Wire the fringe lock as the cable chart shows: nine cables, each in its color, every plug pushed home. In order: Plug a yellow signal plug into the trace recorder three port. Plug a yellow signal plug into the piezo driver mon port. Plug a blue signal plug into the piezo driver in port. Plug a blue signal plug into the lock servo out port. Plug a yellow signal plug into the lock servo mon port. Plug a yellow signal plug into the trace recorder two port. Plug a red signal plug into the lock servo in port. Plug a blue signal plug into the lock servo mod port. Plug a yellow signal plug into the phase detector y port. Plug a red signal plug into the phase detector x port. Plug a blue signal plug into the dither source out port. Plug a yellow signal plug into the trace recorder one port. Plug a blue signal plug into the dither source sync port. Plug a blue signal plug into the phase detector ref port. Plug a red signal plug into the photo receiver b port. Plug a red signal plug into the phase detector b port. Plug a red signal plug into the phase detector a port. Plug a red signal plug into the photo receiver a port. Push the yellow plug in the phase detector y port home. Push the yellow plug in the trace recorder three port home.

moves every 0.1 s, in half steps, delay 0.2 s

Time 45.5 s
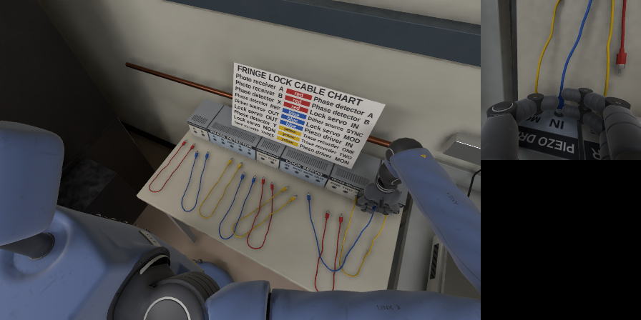C557 R614741339512599492411514543003t500485659i515510660m485513661e599620244

hold
hold
hold
hold
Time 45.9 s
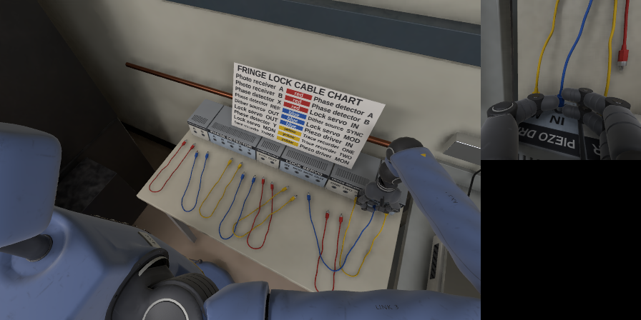C557 R615741340513599493410514542003t500485659i515510660m485513661e599620245

hold
R499496510t500512492i500491494m500489494
R496496505t500504497i500497498m500496498
Rt500499500i500501500m500501500
R497496502t500498500i500502500m500503500
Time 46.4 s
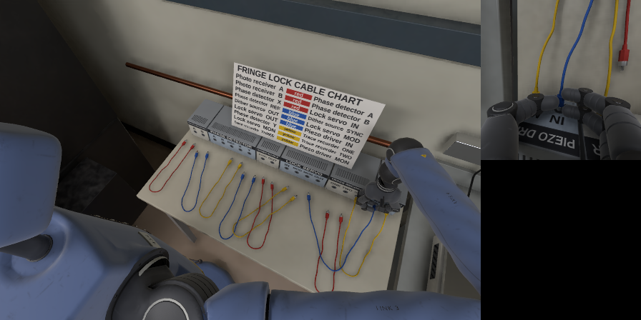C557 R615741340513599494410514541003t500485659i515510660m485513661e599621244

R493504497t500497500i500504500m500504500
R492510491t500501500i500496500m500499500
R493508490t500508496i500494497m500494497
R496502493t500506497i500496498m500495498
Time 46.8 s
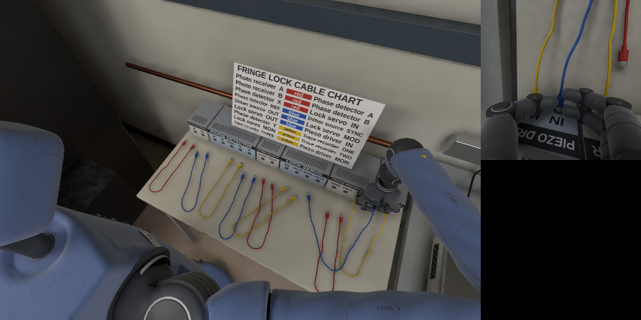C557 R614741340513599494410514542007t500483659i515512660m485514660e599621244

Rt500505498
hold
hold
hold
hold
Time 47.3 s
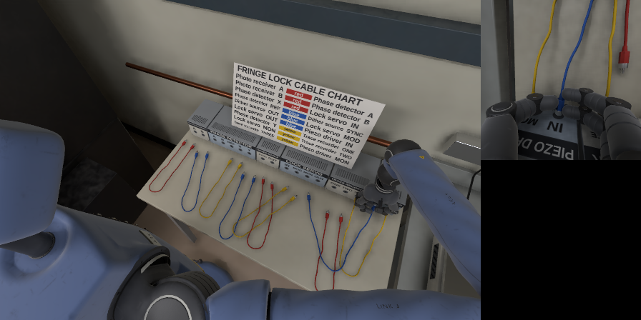C557 R614743339513599493411515543005t500485659i515511660m485513660e599621244

hold
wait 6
R494498494t500503499i500498499m500497499
R494496492t500500499i500502499m500500499
Rt500496500i500506500m500504500
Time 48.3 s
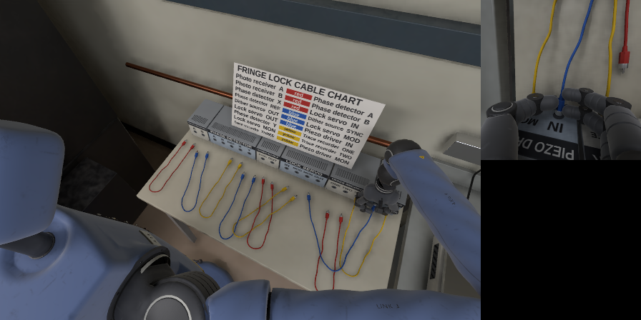C557 R614743339513599493411515543004t500485659i515511660m485514660e599621244

Rt500495500i500508500m500505500
Ri500506500m500505500
Rt500506500i500495500m500500501
Rt500507500i500495500m500499500
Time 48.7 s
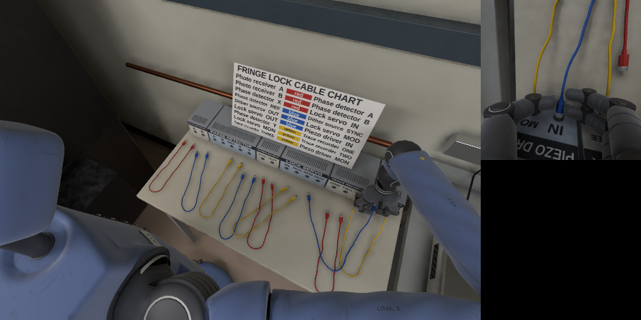C557 R613743338513599493411515543013t500481659i515517660m485517660e599621243

Ri500495500m500499500
Rt500499500i500495500m500501500
Ri500494500m500501500
hold
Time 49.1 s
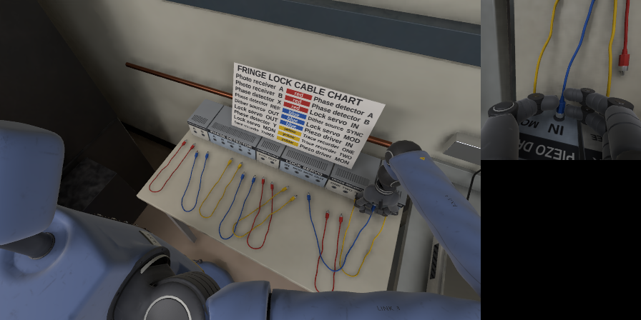C557 R614743338513599493411514543006t500486659i515513661m485517660e599621243

Ri500494499
Ri500493499
Ri500498498m500499499
Rt500504497i500497497m500497498
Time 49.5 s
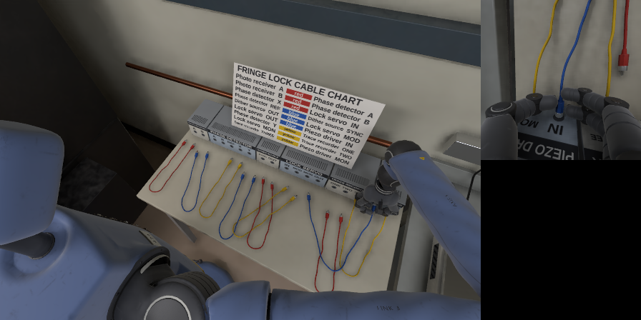C557 R613743338513599493411514543007t500483659i515509661m485518660e599621243

Rt500505498i500497497m500497499
hold
hold
Rm500499500
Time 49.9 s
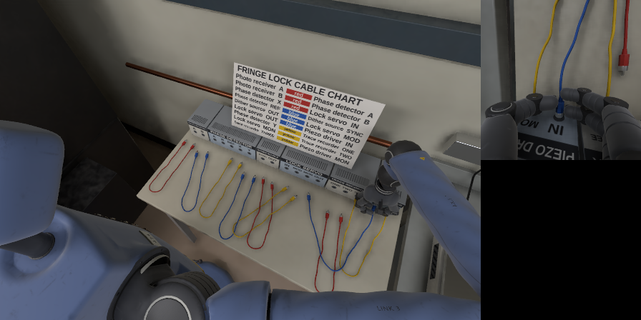C557 R614743338513599493411514543005t500484658i515508661m485516659e599621243

R496498501
hold
hold
hold
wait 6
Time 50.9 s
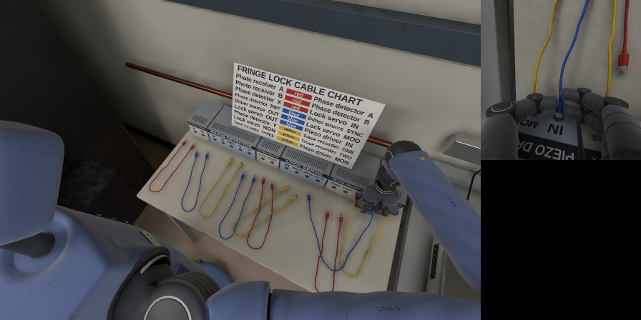C557 R613743338513599493411514543004t500485659i515508661m485515659e599621243

Ri500497498
Rt500500499i500502498m500501500
Rt500497500i500508499m500503501
Rt500496500i500509499
Rt500495500i500508500
Rt500497500m500502500
Rt500499500m500501500
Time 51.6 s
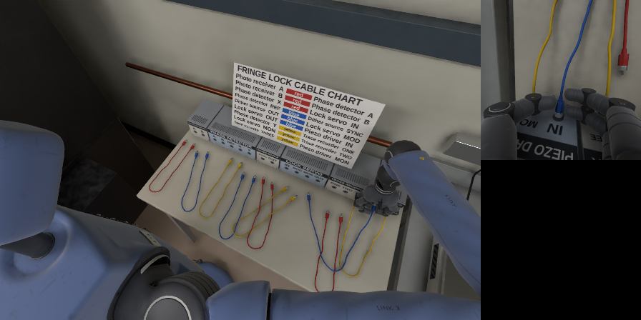C557 R613743338513599493411514543012t500482659i515516660m485517660e599621243

hold
R497498499
R499500503
R499500503t500506500i500495500m500495500
R498500501
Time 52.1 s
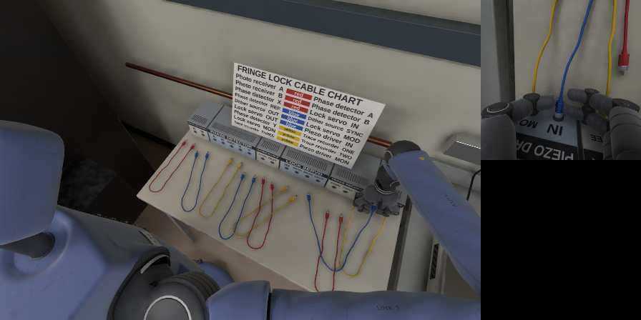C557 R613743338513599493411514543016t500480658i515519660m485518660e599622243

Ri500495500m500495500
Rt500498500i500495500m500499500
Ri500495500
Ri500495500
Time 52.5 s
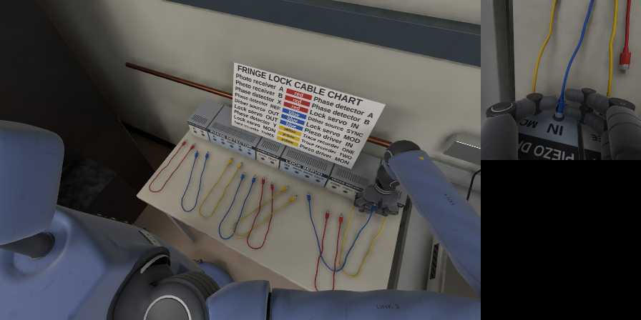C557 R614743338513599493411515543008t500484659i515514660m485515660e599622244

Ri500495500
Ri500495500
Ri500494500
Rt500504499i500497498m500497499
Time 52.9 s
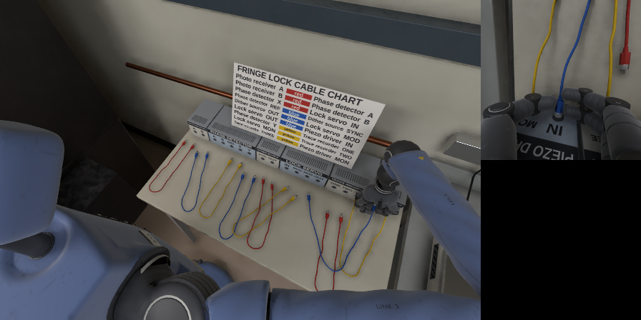C557 R614743338513599493411515543008t500482658i515509661m485515660e599622244

hold
Rt500505499m500497499
Ri500497498m500497499
Rt500505498i500496498
hold
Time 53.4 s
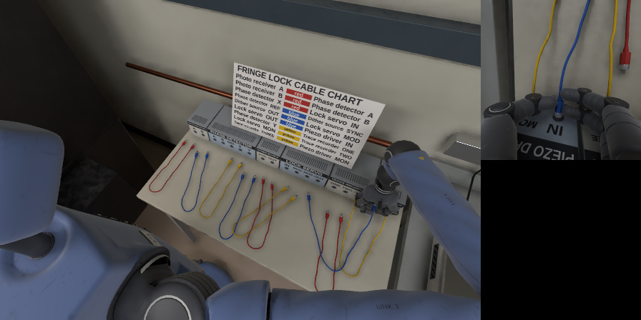C557 R614743338513599493411515543006t500482658i515509661m485514660e599622244

Rt500505497i500495497m500496498
Rt500506497m500495498
Ri500494497
Rt500507497
Rm500494498
Rt500508496i500493496m500494497
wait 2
R497496499t500509496i500492496m500493497
R498492501
R499492503t500510495i500491495m500492496
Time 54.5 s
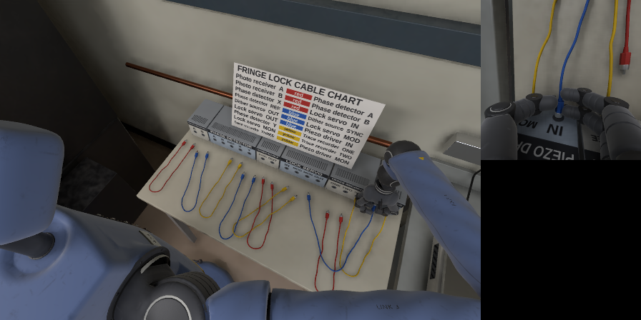C557 R614743338513599493411514543004t500484658i515508660m485513660e599622244

R502494506
R503494512t500508496i500492496m500492496
R507496517t500505497i500494497m500494497
R508496519t500503499i500496498m500496498
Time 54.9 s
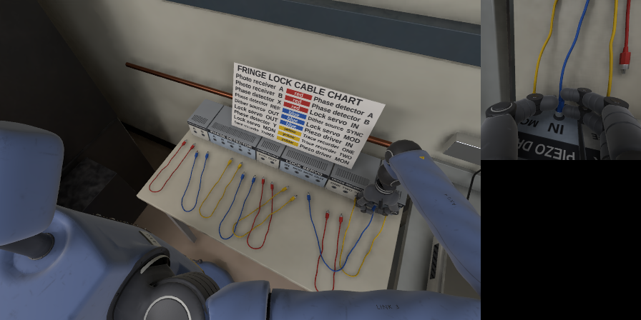C557 R614743339512599492411514543003t500485658i515508661m485513661e599622244

hold
hold
hold
R501496504t500502499i500497498m500497498
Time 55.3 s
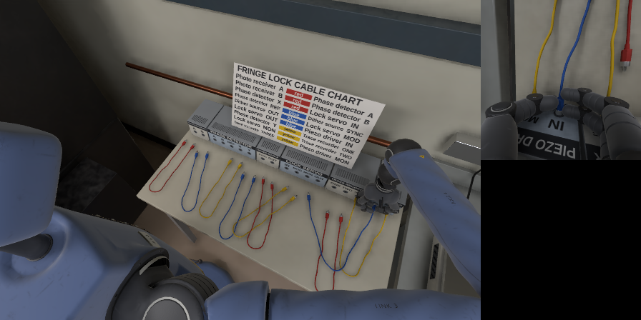C557 R615743340513599493410515542004t500484658i515509661m485513661e599622245

R498496501498504501500t500499500i500502499m500500499
R498496501t500497500i500508499m500504499
R497492502t500496501i500509500m500505500
R494482502t500496501i500508500m500505500
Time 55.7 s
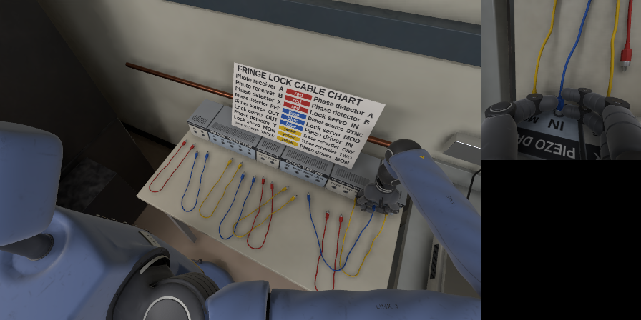C557 R615743340513599493410515542005t500484658i515510660m485514660e600622245

R488468501m500505500
R475452495t500499500
R457444490498500501500
R433460501499494503500m500499500e498486501
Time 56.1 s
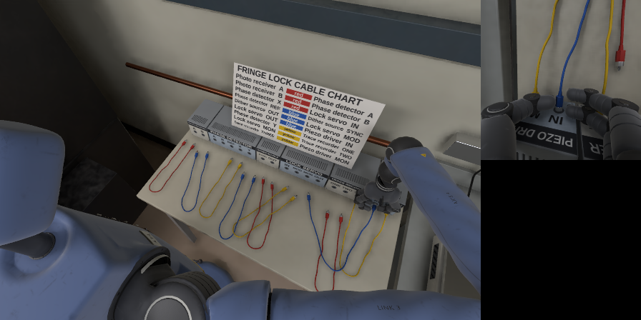C557 R613739340513599493411514543016t500480659i515518660m485519660e599621244

R416482518501486504500e498478523
R407492533500480507500e498472537
R405492542501476509500e497474543
R402496541502474511500
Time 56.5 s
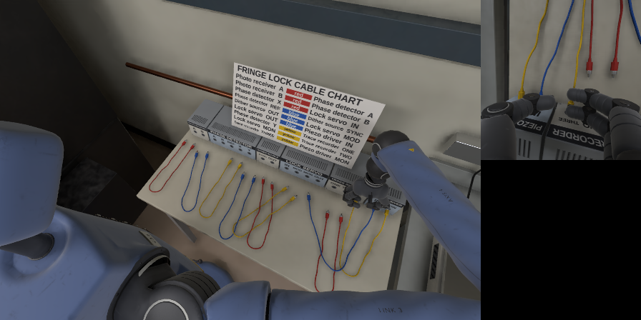C557 R599732342511599495408513536016t500480659i515519660m485519660e599617244

R400500538502474511500
R399502536502476511500
R398500535504476509500e497496545
R404502536504476509500e495492549
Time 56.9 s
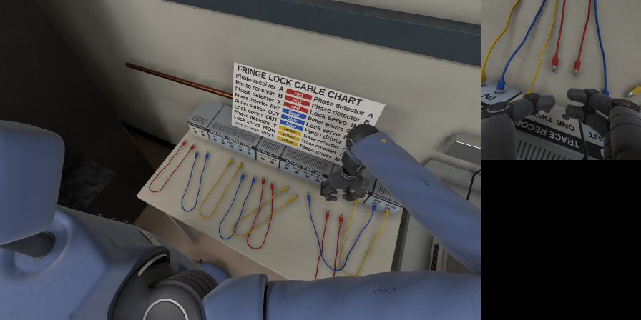C557 R578732350506600497402506518016t500480659i515519660m485519660e599613253

R414504536503480508500
R433502530502484506500
R453500524502488506500
R476498511
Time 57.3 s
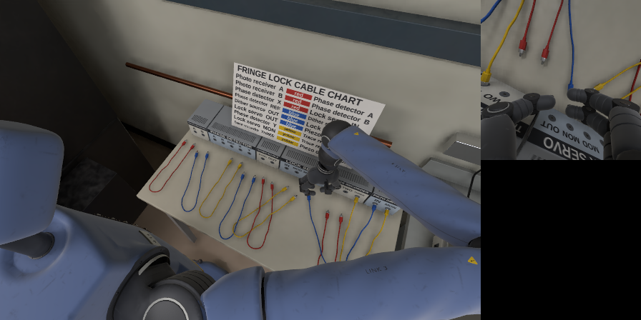C557 R559733358501600499400501502016t500480659i515519660m485519660e598611265

hold
hold
hold
R496516491
